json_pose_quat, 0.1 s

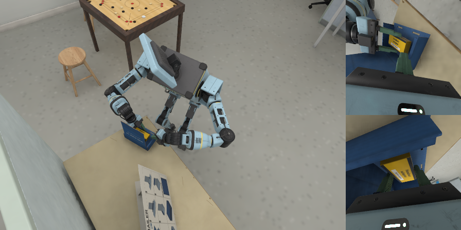R 526 -18 887, 4 53 -85, -100 8 0, 56. L 525 80 933, 0 -76 -64, -1 64 -76, 0. Base. Camera 1089 498 2251, -49 -25 -83, -51 86 4
{"right": {"position": [0.526, -0.018, 0.887], "rotation": [0.203, -0.651, 0.707, 0.188], "gripper": 0.056}, "left": {"position": [0.525, 0.080, 0.933], "rotation": [0.000, 0.003, -0.907, 0.421], "gripper": 0.000}, "base": [0.000, 0.000, 0.000]}

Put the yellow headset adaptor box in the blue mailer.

{"right": {"position": [0.526, -0.018, 0.883], "gripper": 0.046}, "left": {"position": [0.525, 0.078, 0.931]}}
